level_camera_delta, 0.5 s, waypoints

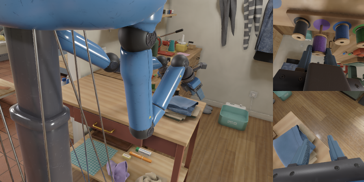R 332 420 924, 57 77 29, 45 0 -89, 46. L 252 500 1271, 40 74 54, -81 0 59, 34. Base. Camera 1419, 3 42 91, 100 -7 0

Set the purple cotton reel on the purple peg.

R500500500 L501515499500500500494 B500500500
